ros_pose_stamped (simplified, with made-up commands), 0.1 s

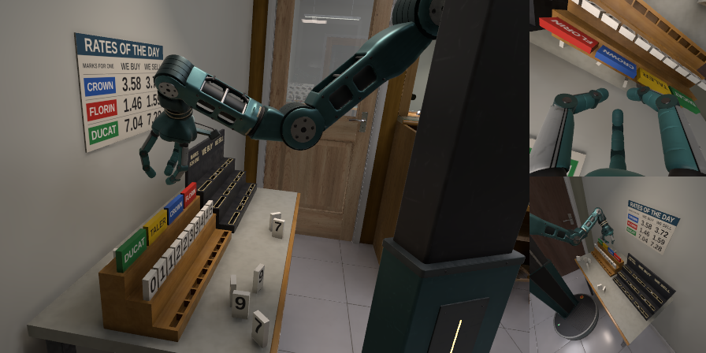R 236 514 247, 12 24 -96, -90 44 0, 33, tips 0 -25 152, 22 12 153, -22 12 152. Base. Camera -546 526 503, 90 -30 -31, -29 -95 7
pose: {position: {x: 0.2364, y: 0.5137, z: 0.2465}, orientation: {x: -0.525, y: 0.841, z: 0.069, w: 0.114}}
gripper: {position: 0.0331}
thumb: {thumb_x: 0.0000, thumb_y: -0.0248, thumb_z: 0.1523}
index: {index_x: 0.0215, index_y: 0.0124, index_z: 0.1526}
middle: {middle_x: -0.0216, middle_y: 0.0125, middle_z: 0.1524}
base: {forward: 0.0000, left: 0.0000, turn_left: 0.000}

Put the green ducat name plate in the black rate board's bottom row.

pose: {position: {x: 0.2363, y: 0.5138, z: 0.2454}, orientation: {x: -0.525, y: 0.841, z: 0.069, w: 0.114}}
gripper: {position: 0.0335}
thumb: {thumb_x: 0.0000, thumb_y: -0.0247, thumb_z: 0.1528}
index: {index_x: 0.0220, index_y: 0.0130, index_z: 0.1525}
middle: {middle_x: -0.0217, middle_y: 0.0128, middle_z: 0.1525}
base: {forward: 0.0140, left: 0.0004, turn_left: 0.067}
